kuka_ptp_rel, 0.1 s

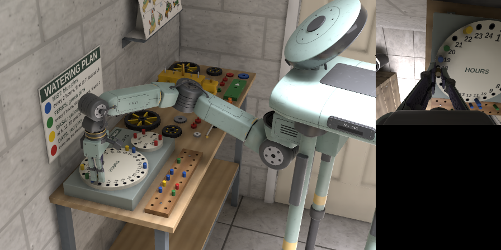R joints 0 107 -84 76 -75 100 -121, 677 375 101, 0 0 -100, 33 -94 0, 11. Torso joints 599. Base. Camera -244 1309 1045, 46 -73 -51, -84 -54 2

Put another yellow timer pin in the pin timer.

PTP_REL {A1 0.15, A2 -0.14, A3 -0.06, A4 0.36, A5 -0.07, A6 -0.18, A7 0.16}
GRIP(0.4)
